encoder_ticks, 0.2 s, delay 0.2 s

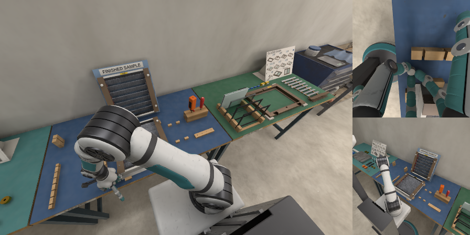R joints -56 42 109 0 29 108, 339 412 17, 0 0 -100, 60 -80 0, 14, tips 0 -14 147, 107 -35 134, 9 12 146, -9 13 146, -108 -35 134. Torso joints 753. Base. Camera 12 159 845, 59 -26 -76, -40 -92 0
1414,2528,3288,2053,2375,3282,14,0,-14,147,107,-35,134,9,12,146,-9,13,146,-108,-35,134,753,0,0,2048

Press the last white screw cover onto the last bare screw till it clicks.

1414,2510,3293,2052,2388,3283,12,0,-13,146,106,-34,135,9,11,146,-9,12,145,-105,-34,135,753,0,0,2048
